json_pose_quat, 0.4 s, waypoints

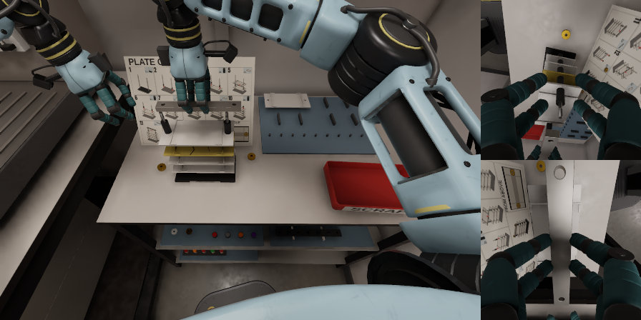R 514 -12 288, 1 0 -100, -97 24 -1, 18, tips 19 -17 130, 19 17 131, -19 17 130, -19 -17 130. L 552 164 271, 0 -26 -97, 100 -3 1, 31, tips 18 24 131, 19 -23 131, -19 -24 131, -19 24 131. Base. Camera 127 -15 574, 58 -14 -80, -24 -97 0
{"right": {"position": [0.514, -0.012, 0.288], "rotation": [0.003, -0.615, 0.789, -0.005], "gripper": 0.018, "thumb": [0.019, -0.017, 0.130], "index": [0.019, 0.017, 0.131], "middle": [-0.019, 0.017, 0.130], "ring": [-0.019, -0.017, 0.130]}, "left": {"position": [0.552, 0.164, 0.271], "rotation": [0.093, 0.711, 0.691, -0.091], "gripper": 0.031, "thumb": [0.018, 0.024, 0.131], "index": [0.019, -0.023, 0.131], "middle": [-0.019, -0.024, 0.131], "ring": [-0.019, 0.024, 0.131]}, "base": [0.000, 0.000, 0.000]}

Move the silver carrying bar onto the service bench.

{"right": {"position": [0.413, -0.141, 0.217], "rotation": [0.000, -0.615, 0.789, -0.003], "gripper": 0.003, "thumb": [0.019, -0.001, 0.123], "index": [0.019, -0.010, 0.117], "middle": [-0.019, -0.009, 0.118], "ring": [-0.019, 0.008, 0.118]}, "left": {"position": [0.552, 0.163, 0.271], "rotation": [0.092, 0.711, 0.691, -0.090], "index": [0.019, -0.024, 0.131]}}
